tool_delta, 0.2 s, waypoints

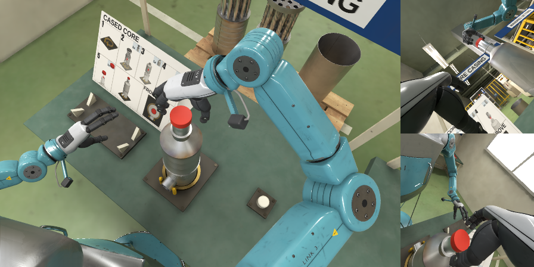R -7 489 281, -1 100 1, -97 -1 25, 73, tips 15 2 124, 21 90 125, 4 90 125. L -230 706 353, 66 49 57, -41 87 -27, 96, tips 15 12 123, 21 -106 124, 4 -106 126. Base. Camera 956, 5 90 43, 100 -6 0

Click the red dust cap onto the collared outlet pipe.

R538437485501501500501t500501500i500500500m500500500 L500499499500500500500t500500500i500499500m499499500 B500500500
